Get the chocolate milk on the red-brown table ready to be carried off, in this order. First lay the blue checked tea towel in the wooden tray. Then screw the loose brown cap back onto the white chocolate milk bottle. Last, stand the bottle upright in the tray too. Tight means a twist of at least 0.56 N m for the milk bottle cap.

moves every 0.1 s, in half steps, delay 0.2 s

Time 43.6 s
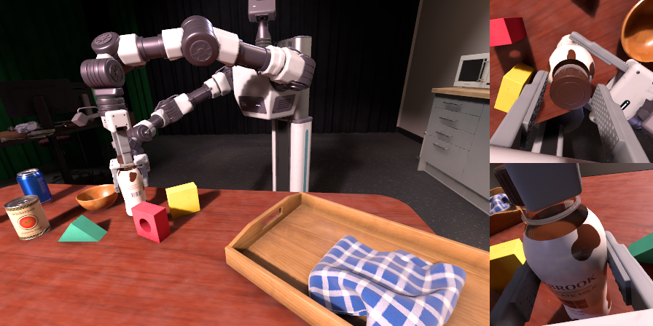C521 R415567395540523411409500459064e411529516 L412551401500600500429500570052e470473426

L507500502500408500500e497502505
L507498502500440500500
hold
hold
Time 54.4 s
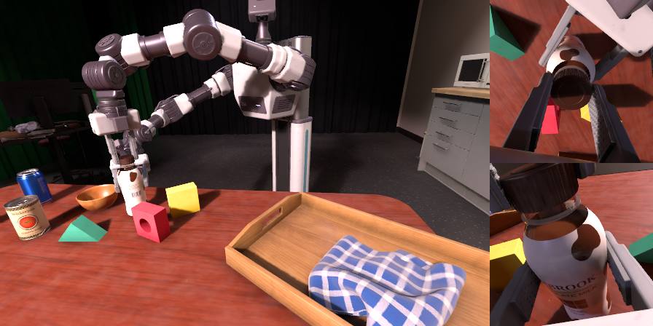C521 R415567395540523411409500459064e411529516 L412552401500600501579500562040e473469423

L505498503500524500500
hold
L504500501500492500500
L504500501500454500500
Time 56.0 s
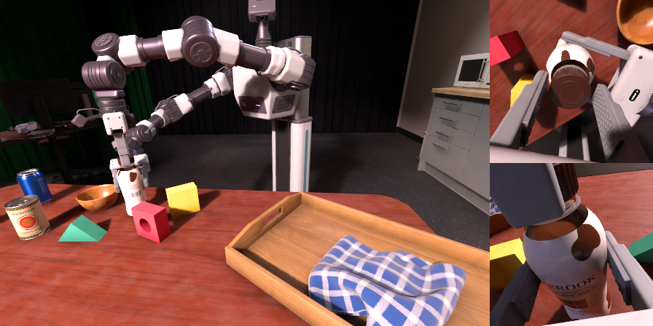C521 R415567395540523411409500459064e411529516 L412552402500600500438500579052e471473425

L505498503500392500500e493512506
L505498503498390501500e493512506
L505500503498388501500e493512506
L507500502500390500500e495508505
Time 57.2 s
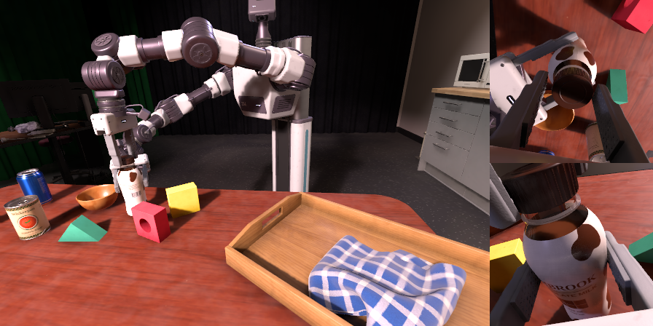C521 R415567395540523411409500459064e411529516 L412552401501600500497500400052e470473425

L505498503500390500500e492514509
L505498503500392500500e491518507
L507500502500398500500
L507500502500436500500
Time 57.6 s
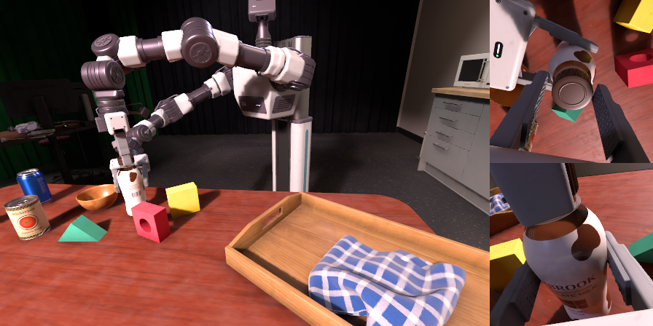C521 R415567395540523411409500459064e411529516 L412552401501600500563500422052e470474426

L505500503501476502500
hold
L509500502500500500469
hold
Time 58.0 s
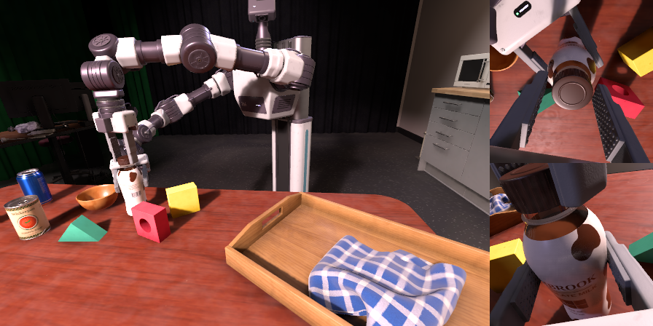C521 R415567395540523411409500459064e411529516 L411552401500600501592500461052e468477427

hold
hold
hold
hold
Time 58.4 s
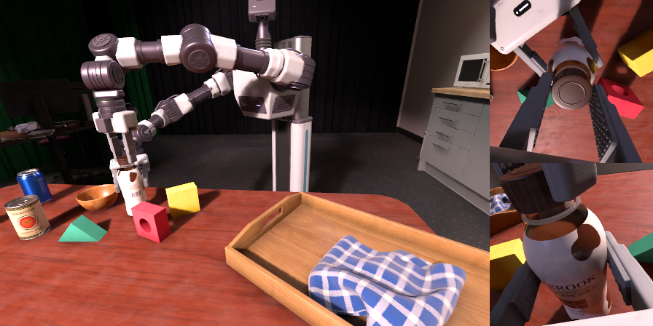C521 R415567395540523411409500459064e411529516 L412552401500600501592500462041e468477427

hold
hold
hold
hold
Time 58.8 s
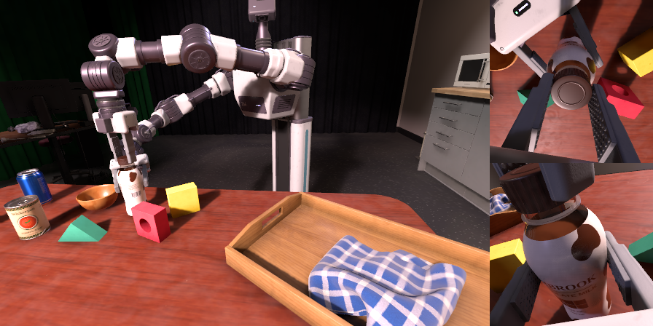C521 R415567395540523411409500459064e411529516 L412552401500600501592500462040e468477427

L507500504
hold
hold
hold
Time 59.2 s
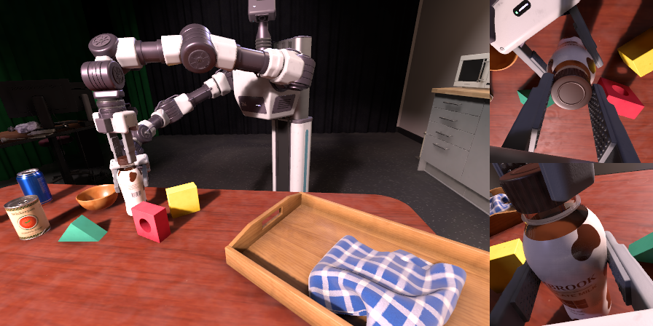C521 R415567395540523411409500459064e411529516 L412552401500600501592500462040e468477427

L507500504500544500500
L507500504500586500500
L507500504500602500500
L507500502500602500500
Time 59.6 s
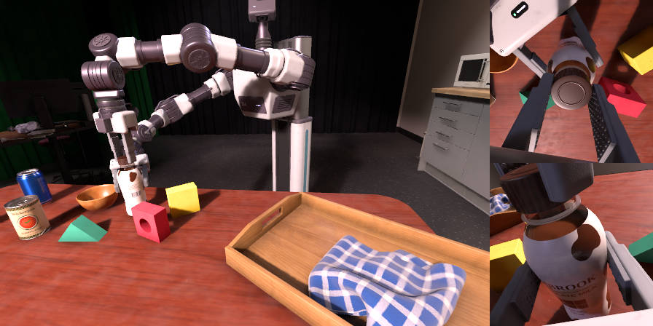C521 R415567395540523411409500459064e411530516 L412552401500600500582500443040e470474425

L505500505500604500500
L505500503500604500500e499500502
L505500503502604499500e493510506
L505500503502602499500e495510504
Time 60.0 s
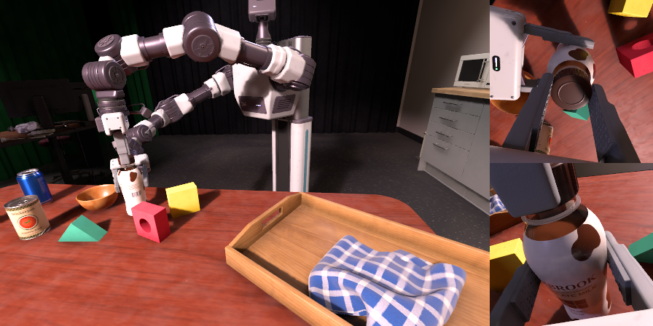C521 R415567395540523411409499459064e411529516 L412552401500600499519499402040e472469424

L505500505500604500500e495510504
L505500505500604500500e493514504
L505500505502602499500e493512504
L505500503502602499500e495510504
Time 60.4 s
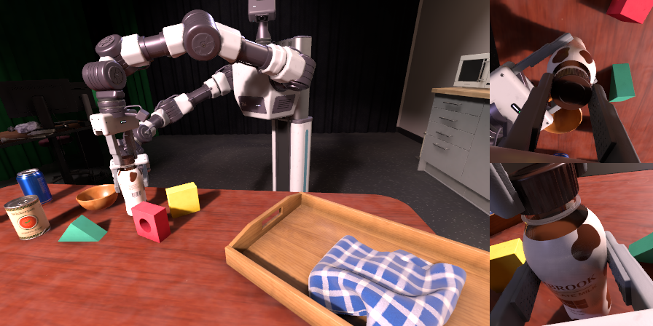C521 R415567395540523411409500459064e411529516 L412552401500600499454499411040e472469424

L505500505502602499500e495510504
L505500505502602499500e495510504
L505500505502602499500e495510504
L505500505502602499500e493514504
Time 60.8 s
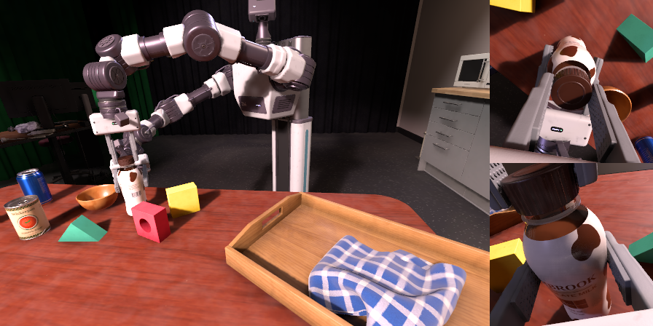C521 R415567395540523411409500459064e411529516 L412552401500600499405499468040e472470424

L505500505502604499500e491512507
L507500504501602498500e495506505
L507500504501604498500e495508505
L507500504501604498500e493512506
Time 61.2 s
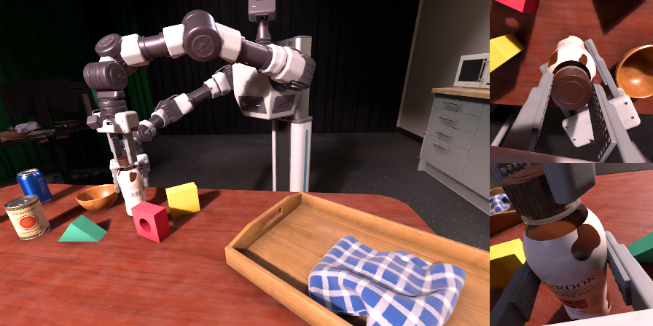C521 R415567395540523411409500459064e411529516 L412552401499600499409500542040e473470423

L507500504501602498500e492512509
L507500504501602498500e490514509
L507500504501602498500e490514509
L507500504501602498500e490514509
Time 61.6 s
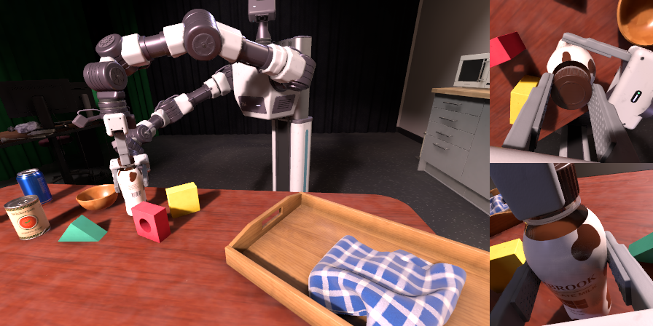C521 R415567395540523411409500459064e411530516 L412552401499600499474500596040e473470423

L507500504499604498500e492512509
L507500504499600498500e492512509
L507500502501580498500
L507500502502560499500e492510509
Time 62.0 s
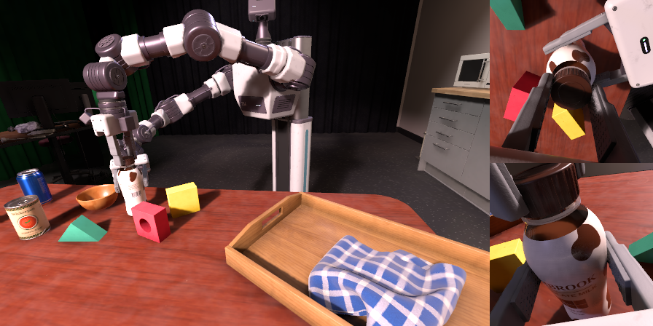C521 R415567395540522411409500459064e411530517 L412553402499600500547501588040e473470423

L507500504500546500500
L507500504499536498500
L507500504499524498500
hold
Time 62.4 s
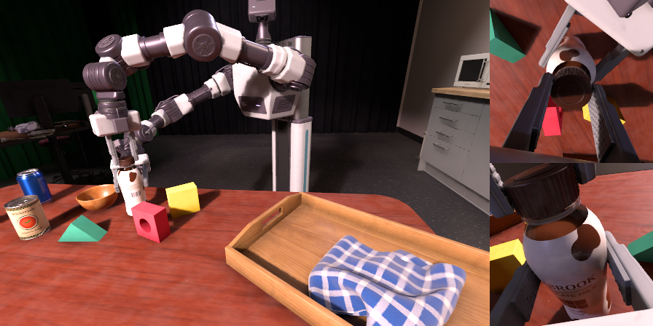C521 R414567395538523411408500461064e411530517 L412553401499600500576501565040e473470422

hold
R502498501500500500500
hold
hold
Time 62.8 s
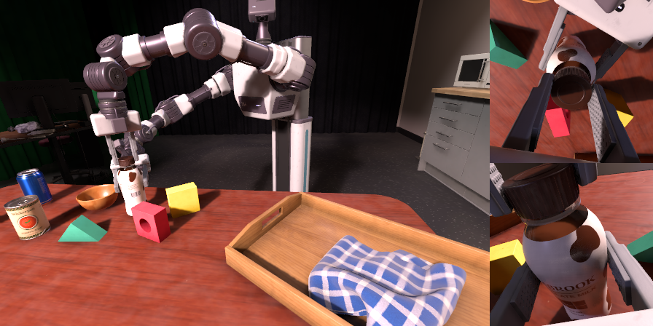C521 R414567394538523410408500461064e411530517 L412553401499600500581501558040e473469423

hold
R504498501500496500531
hold
hold
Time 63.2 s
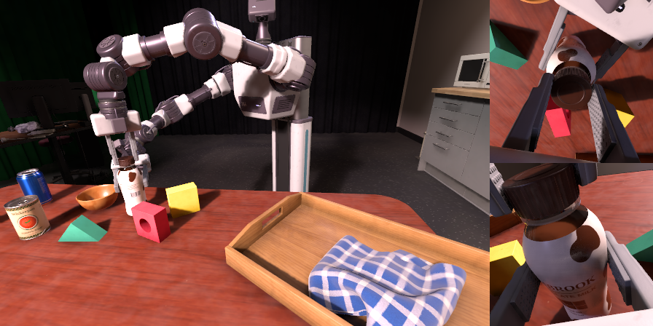C521 R414567395537523410407500462064e411531518 L412553401499600500582501557040e473469423

hold
hold
hold
hold
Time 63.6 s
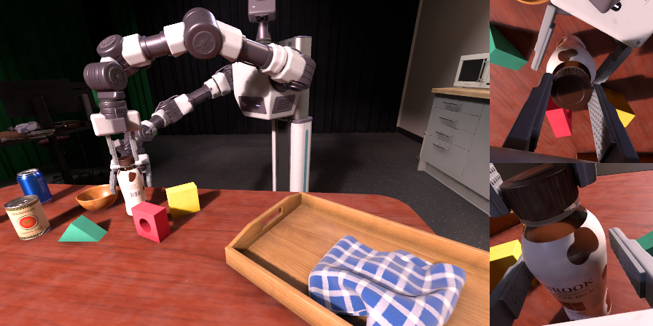C521 R414567394538523410408500461089e411530517 L412553402499600500583501556040e473469423

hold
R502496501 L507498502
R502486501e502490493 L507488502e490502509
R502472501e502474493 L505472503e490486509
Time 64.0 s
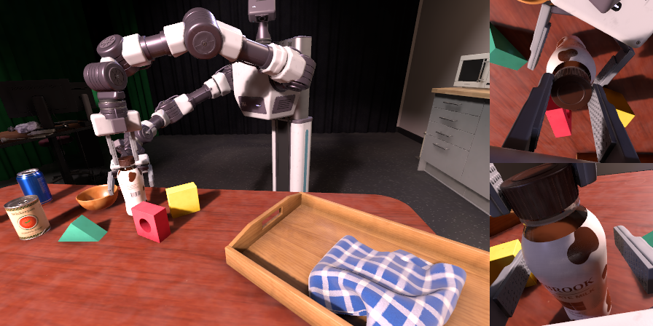C521 R415567394538523411408500460096e411530517 L412553402499600500583501556040e473469423

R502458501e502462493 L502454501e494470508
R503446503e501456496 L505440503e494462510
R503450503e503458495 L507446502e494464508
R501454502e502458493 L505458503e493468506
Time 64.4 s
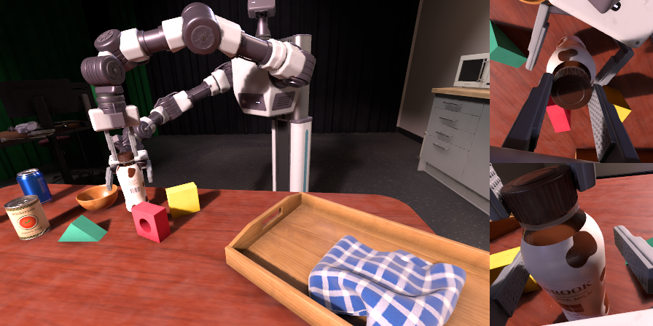C521 R414562394538523411408500460096e411525517 L412548402500600500583500556042e473464423

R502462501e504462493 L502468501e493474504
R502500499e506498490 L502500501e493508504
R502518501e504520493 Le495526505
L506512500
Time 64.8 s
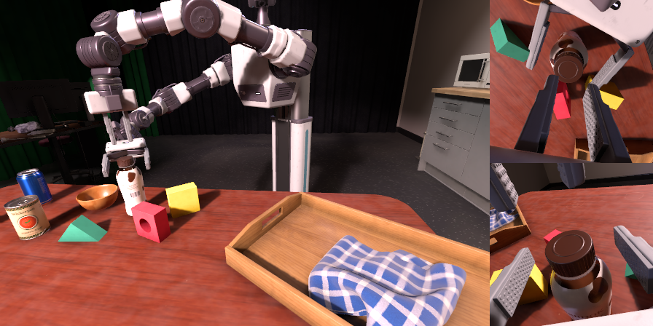C521 R415552395538523411408500460096e410516518 L412538402500600500583500556026e473455424

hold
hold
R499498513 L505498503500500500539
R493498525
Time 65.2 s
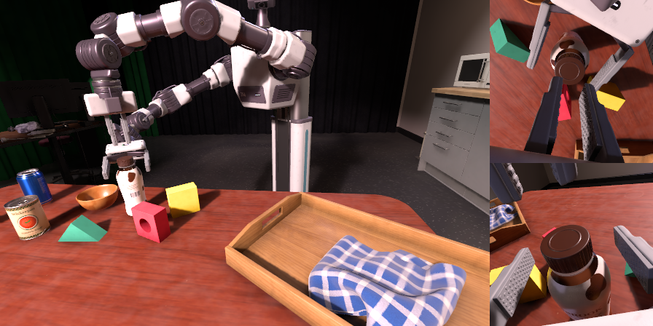C521 R414555394538523411408500460096e410519518 L412540401500600500583500556021e473457424

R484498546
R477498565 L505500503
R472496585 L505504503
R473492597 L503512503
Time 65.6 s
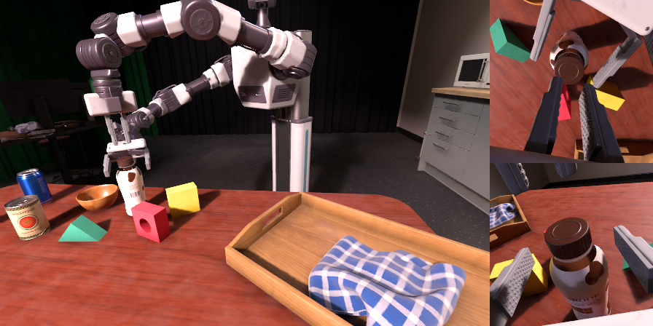C521 R412555400538523410408500461096e408519523 L412540402500600500583500556021e473457424

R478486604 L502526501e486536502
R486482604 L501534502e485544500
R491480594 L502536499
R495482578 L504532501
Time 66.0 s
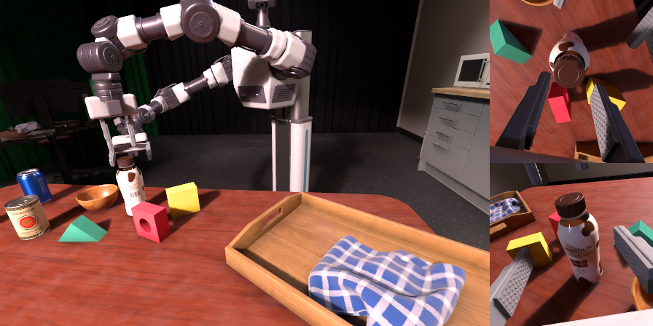C521 R406553422538523410408500461096e403516547 L412544402500600500583500556055e472462423

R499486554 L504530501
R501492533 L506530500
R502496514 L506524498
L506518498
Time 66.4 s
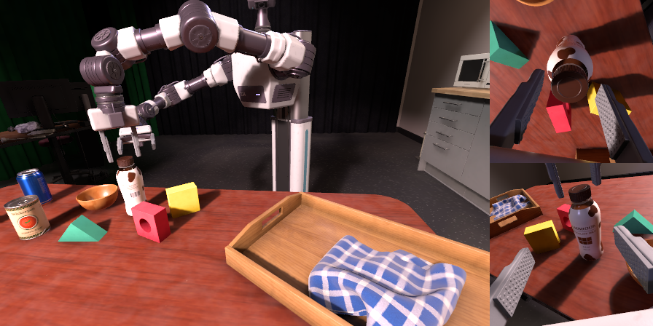C521 R404550437538523410408500461096e403514560 L411551402500600500583500556060e471466422

L504508501
hold
hold
hold
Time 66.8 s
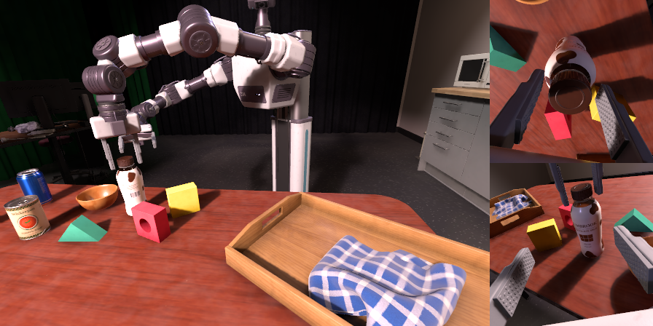C521 R404550438538523410408500461096e403514560 L411554402500600500583500556060e471467422

hold
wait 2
L506498498
hold
L504500499
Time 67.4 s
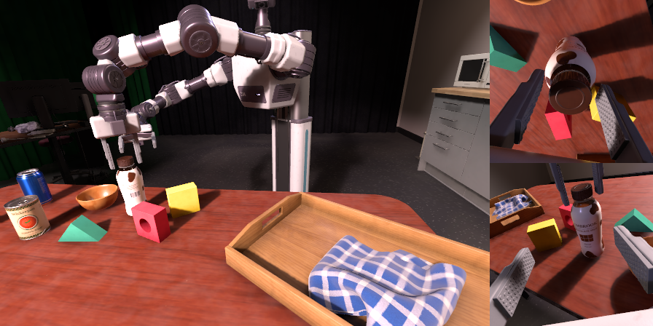C521 R404550438538523410408500460096e403514560 L411554402500600500583500556060e471467422

hold
hold
L506498500500500500460
L506498500500500500460
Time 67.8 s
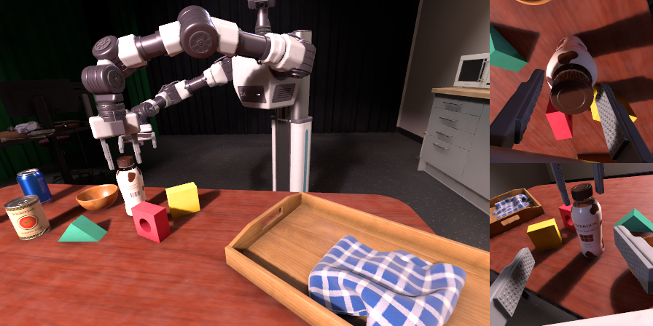C521 R404550438538523411408500460096e403514560 L411554401500600500583500556060e471468422

L506498500500500500460
L506498500501500502460
L506500500501500502460
L504498501500500500490
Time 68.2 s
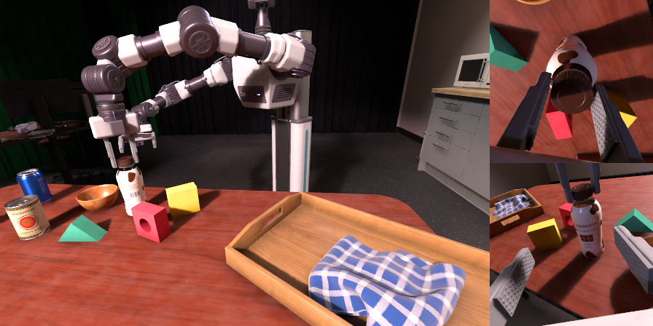C521 R404550438538523410408500460096e403514560 L411554401500600500583500556041e471467422

L504498501500500500490
R502498501 L504498501500500500490
hold
hold
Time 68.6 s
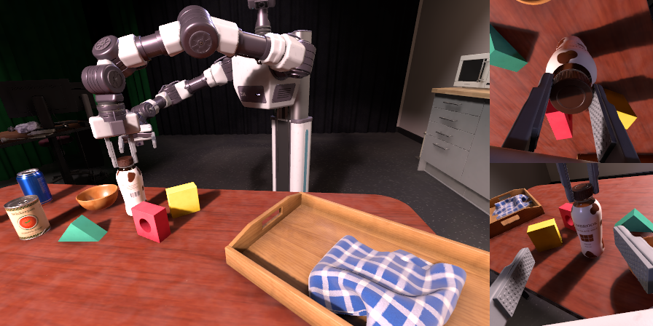C521 R404550438538523410408500460096e403514560 L411554401500600500583500556040e471468422

hold
hold
R502494499 L506494500
R502480499e500484494 L506482500e495496504
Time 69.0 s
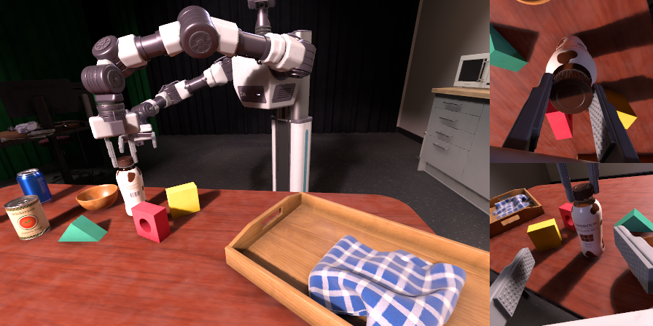C521 R404550438538523411408500460096e403514560 L411554401500600500583500556040e471468422

R504462499e500466494 L504462501e495476505
R504450501e498454494 L505446503e496462507
R505448503e498456494 L509442504e496462507
R502448501e498456494 L507444502e496462507
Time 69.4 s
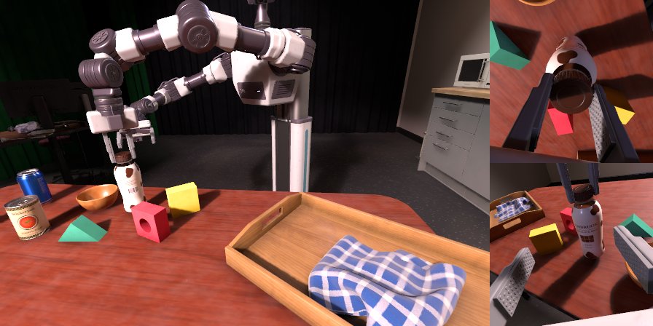C521 R404543438539523411408500460096e403507560 L411548401500600500583500556040e471462422

R504456499e500460492 L506454500e494466508
R504464499e500462492 L506462500e493470506
R502472499e501468489 L506470500e495476504
Le493498504
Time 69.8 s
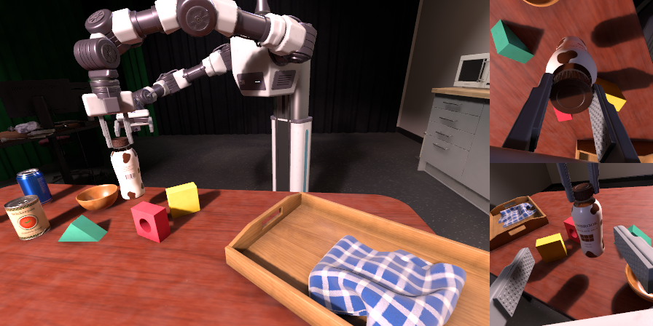C521 R404534438538523410408500460096e403500561 L411539401500600500583500556040e471455422

hold
hold
hold
hold
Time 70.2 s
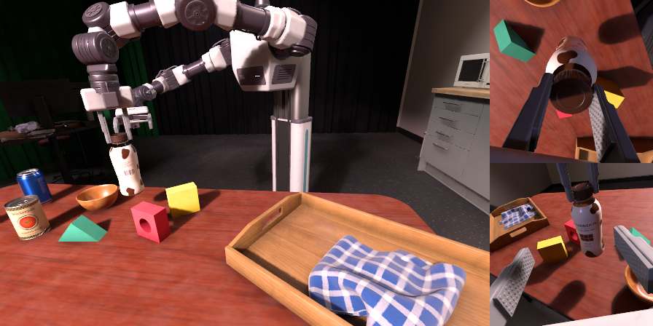C521 R404533438538523411408500460096e403496560 L411537401500600500583500556040e470451422

L507494502
L511484501500498500500
L514472498500494500500
L528456488499488502500
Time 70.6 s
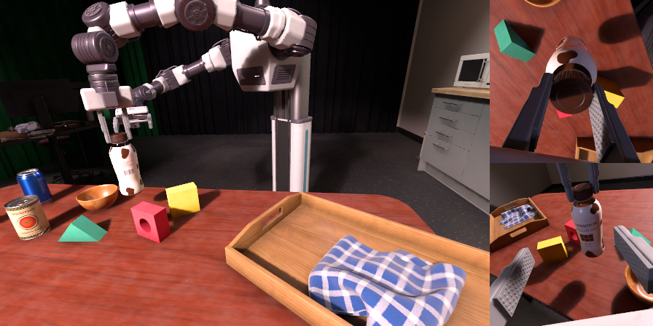C521 R404532438538523411408500460096e403496560 L411536401500600500583500557040e471451422

L546448481501482502500
L573456465502480499500
R506498498 L593476455501478498500
L600490451500478500500
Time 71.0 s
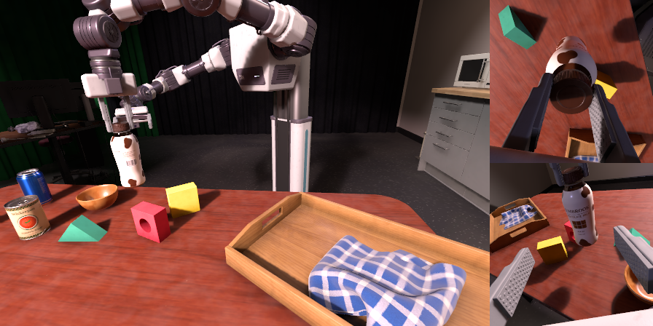C521 R404532438539523410408500460096e403496560 L419527397499600500575501566040e480442412

L602494450500478500500
L601496453502478499500
L601496453502478499500
L600496451499478498500e580498452
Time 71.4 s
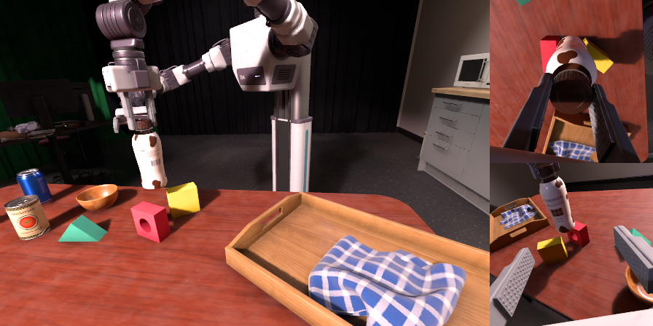C521 R404532438538523411408500460096e403496560 L438526387499600499565501576040e495438398

L597496452499478498500e576498462
L597496452500478500500e579500465
L598496451502478499500e582504468
L598494451502478499500e578508474
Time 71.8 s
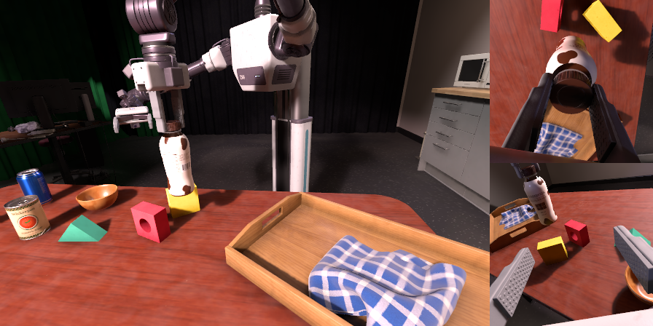C521 R404532438538523411408500460096e403496560 L458526377500600499552501586040e514438387

L598496451499478498500e578506480
L595496452498480501500
L597494452500478500500
L597494454500478500500
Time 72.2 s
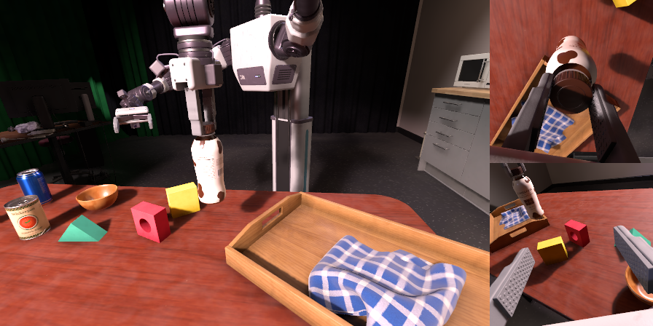C521 R404532438538523411408500460096e403496560 L479526366500600500537501593040e534439381

L597496452499478498500
L595500452499478498500
L589506456499480498500
L573522465498482501500
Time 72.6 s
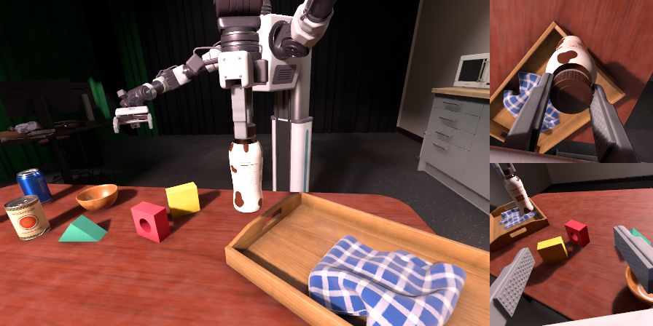C521 R404532438538523411408500460096e403496560 L503527353500600500519500598040e556443379

L553538475498488501500
L534552486499494498500e509524495
L513560496e496522495
L502562501e490520494
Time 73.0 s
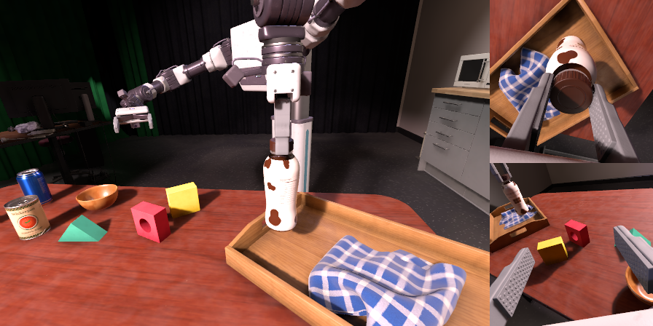C521 R404532438538523411408500460096e403496560 L514534347500600500510500599040e564448378

L503560503
L501542504
L501526504
L501510504
